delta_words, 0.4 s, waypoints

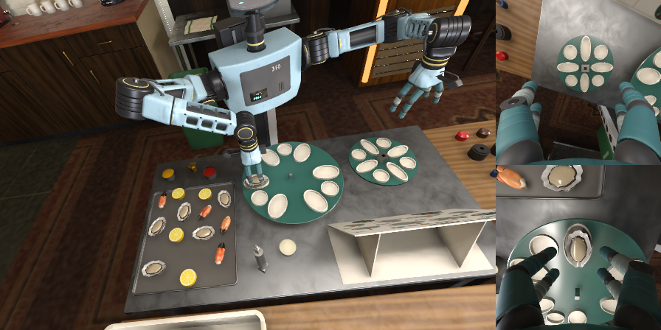R -81 699 545, 1 100 0, -8 0 100, 59, tips 19 -38 130, 19 38 131, -19 38 131, -19 -38 131. L 451 551 641, 0 100 0, -92 0 -39, 112, tips 19 66 131, 19 -66 131, -19 -66 131, -19 66 131. Base. Camera 824, -12 77 63, 99 15 0

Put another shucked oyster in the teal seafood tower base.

R left 90 up 36 near 97 tipnear 9 cw 11 tipleft 2 open 1t500500500i500500500m500500500r500500500 L right 0 B500500500
